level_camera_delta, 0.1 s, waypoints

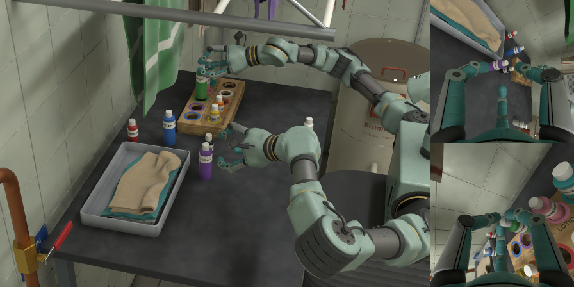R -16 869 1656, -93 32 20, 30 95 -11, 13, tips 0 -11 142, 14 5 144, -16 6 144. L 54 860 1205, -64 47 61, -34 -88 32, 52, tips 0 34 147, 29 -17 146, -30 -17 146. Base. Camera 1027, 2 57 82, 100 -3 0

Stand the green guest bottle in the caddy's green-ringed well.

R500502499500501500487t500500500i491498496m509498496 L500500500500500500501t500499500i500501500m500500500 B500500500
